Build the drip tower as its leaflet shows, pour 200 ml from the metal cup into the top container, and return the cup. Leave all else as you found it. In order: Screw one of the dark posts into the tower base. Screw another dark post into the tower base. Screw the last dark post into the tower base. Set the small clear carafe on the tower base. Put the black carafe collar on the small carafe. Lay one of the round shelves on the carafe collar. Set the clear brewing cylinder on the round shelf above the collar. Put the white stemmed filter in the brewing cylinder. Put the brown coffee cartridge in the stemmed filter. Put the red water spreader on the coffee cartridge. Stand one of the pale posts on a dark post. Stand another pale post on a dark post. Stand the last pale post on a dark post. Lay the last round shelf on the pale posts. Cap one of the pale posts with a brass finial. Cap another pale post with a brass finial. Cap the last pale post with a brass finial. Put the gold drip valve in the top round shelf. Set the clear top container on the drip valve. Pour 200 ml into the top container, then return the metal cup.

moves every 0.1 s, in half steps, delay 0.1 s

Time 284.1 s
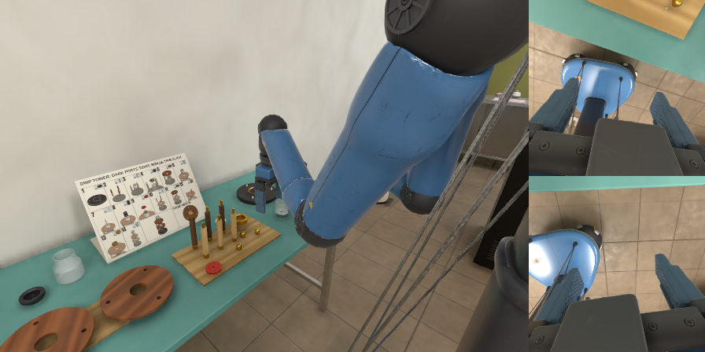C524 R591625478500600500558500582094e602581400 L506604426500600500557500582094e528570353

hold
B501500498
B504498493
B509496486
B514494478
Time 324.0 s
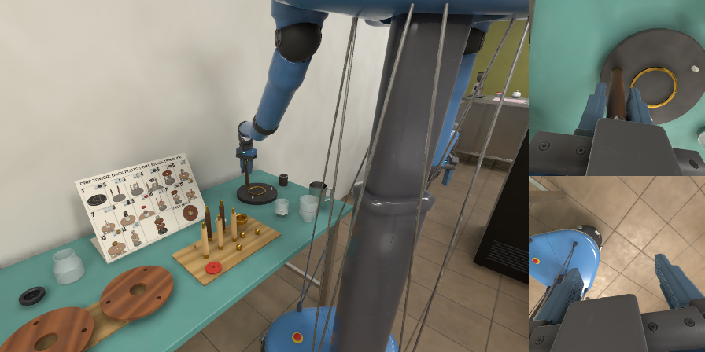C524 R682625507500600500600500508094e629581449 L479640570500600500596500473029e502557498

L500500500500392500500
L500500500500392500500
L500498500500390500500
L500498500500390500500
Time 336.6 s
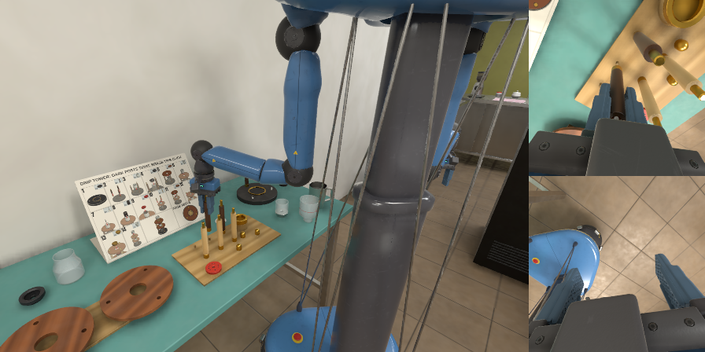C524 R682625507500600500600500508094e629581449 L449628461500600501595501470019e524581439

L481460579508496497500
L483464595508496497500
L488470603508496497500
L495476606510496498500
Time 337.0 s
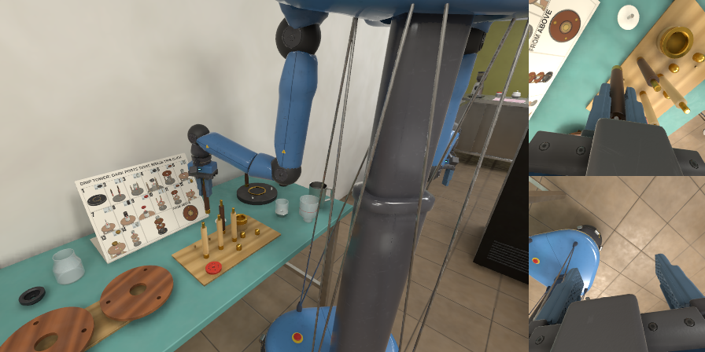C524 R681625507500600500600500508094e629581449 L445620479502600506596500473019e513580443

L508482605507496499500
L523488602507496499500
L539494599
L553498591504496500500
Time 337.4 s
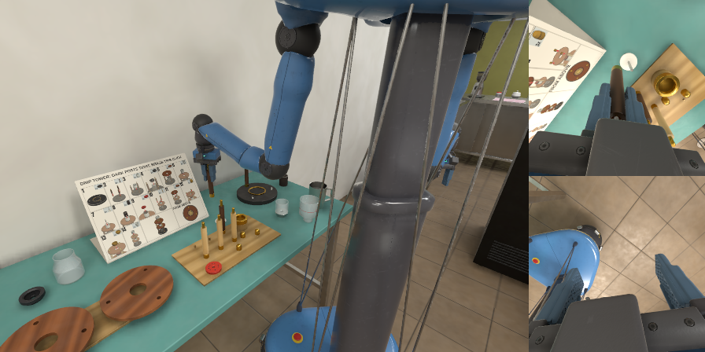C524 R682625507500600500600500508094e629581449 L448616502503599511597500476019e508579450

L565502583
L572506577503498499500
L577508571503498499500
L582508569501496498500
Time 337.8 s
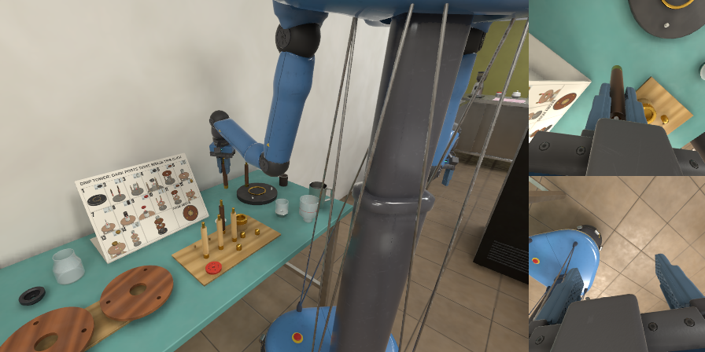C524 R682625507500600500600500508094e629581449 L462617521502599512598501478019e510579454

L583506567498496499500
L584504565
L584502565498498499500
L581500566496498500500
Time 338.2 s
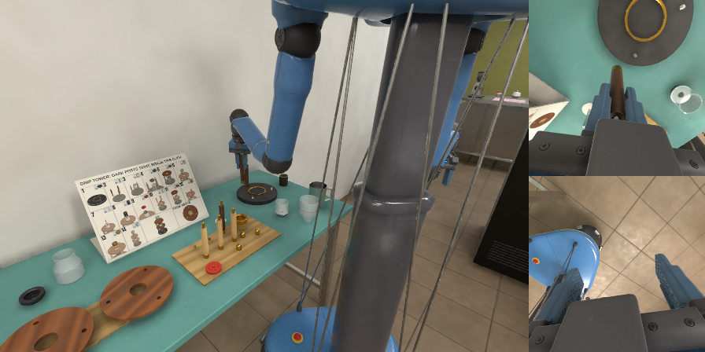C524 R682625507500600500600500508094e629581449 L481618536502599511598500480019e513578460

L580498568496498500500
L580500568496496500500
L577504564494496500500
L572510560493496501500
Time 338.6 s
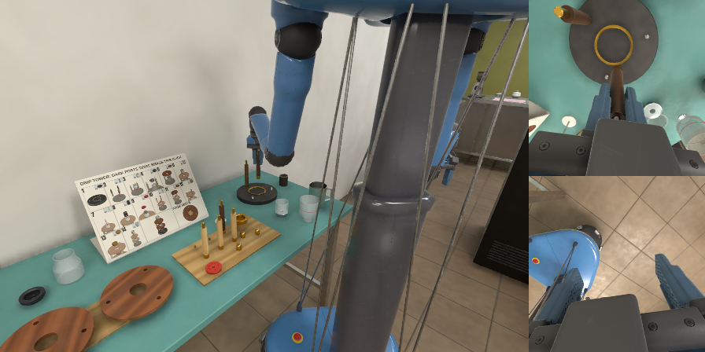C524 R682625507500600500600500508094e629581449 L499618551501600506598500483019e515575472

L559518550493498501500
L545526538494498500500
L527528524496498500500
L511526509497498501500
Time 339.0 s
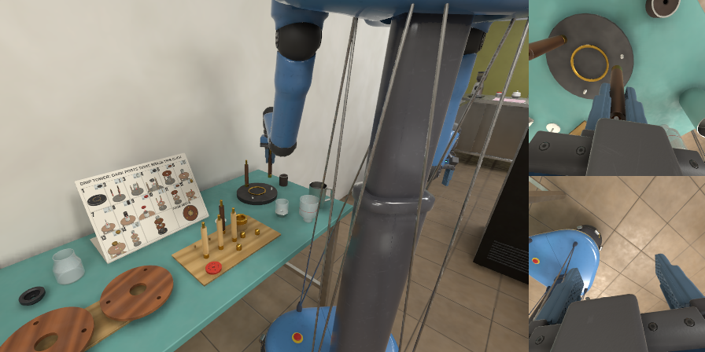C524 R682625507500600500600500508094e629581449 L510623561500600501599500485019e518570482

L504516502
hold
hold
hold
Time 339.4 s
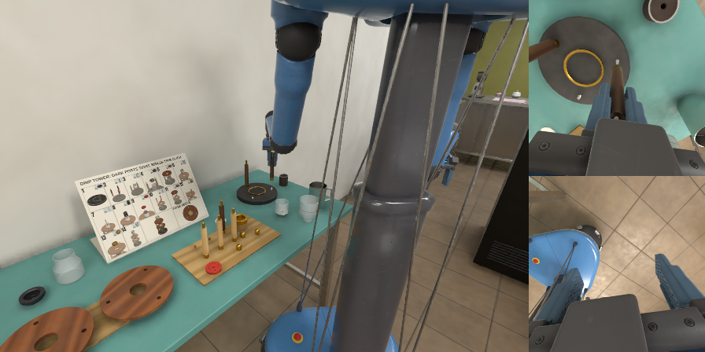C524 R682625507500600500600500508094e629581449 L511626562500600500599500485019e518570482

L500514500
L501530498
L501534498
L500534500
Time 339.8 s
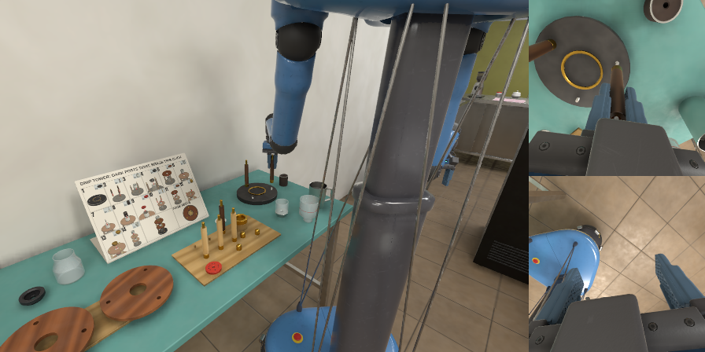C524 R682625507500600500600500508094e629581449 L511631562500600500599500485019e518570482

L500528500
L500522500
L500516500
L500514500
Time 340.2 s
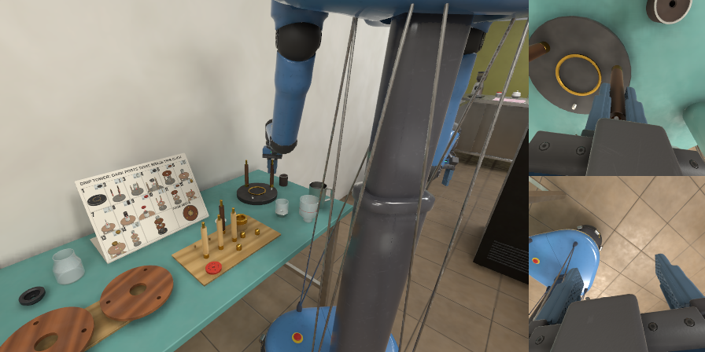C524 R682625507500600500600500508094e629581449 L511637562500600500599500485019e518570482

L498512499
L500512500
L500506500
hold
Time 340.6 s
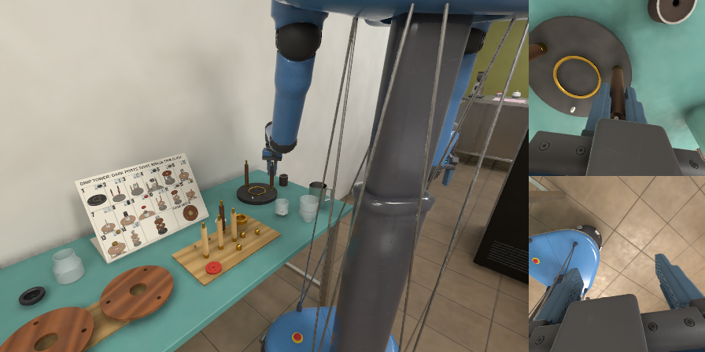C524 R682625507500600500600500508094e629581449 L511639562500600500599500485019e518570483

hold
L500506500500546500500
L500506500500592500500
L500506500500608500500
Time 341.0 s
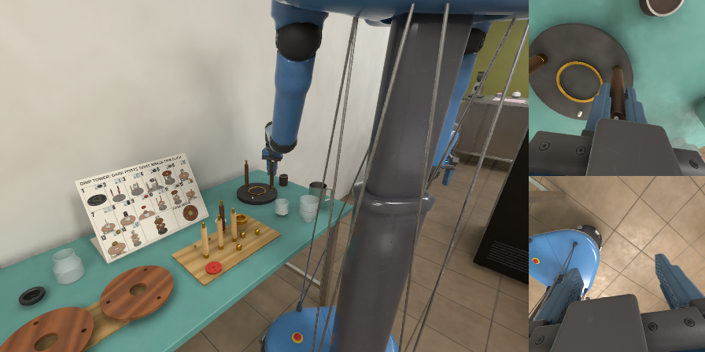C524 R682625507500600500600500508094e629581449 L511639562500600500588500453019e518570483

L499506502500610500500
L499506502500612500500
L499506502500612500500
L501506503500610500500
